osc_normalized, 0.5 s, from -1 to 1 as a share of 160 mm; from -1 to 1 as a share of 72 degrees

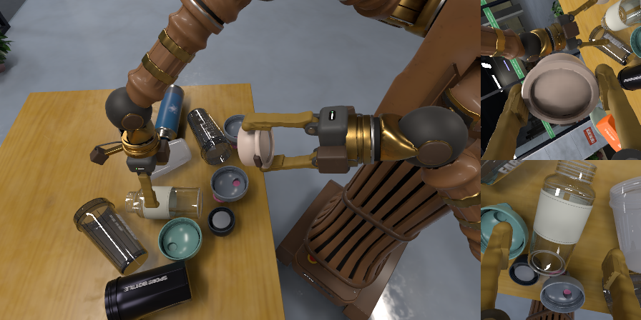R 559 -454 136, 7 2 -100, -74 -67 -7, 100. L 459 -248 345, 42 -84 -36, -9 35 -93, 74. Camera 675 -109 665, -44 -37 -82, -65 76 1

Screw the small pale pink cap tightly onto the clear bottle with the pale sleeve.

[0.004, -0.002, 0.001, -0.006, 0.002, -0.006, -1.00, 0.003, 0.000, 0.006, -0.004, 0.003, 0.002, -0.28]
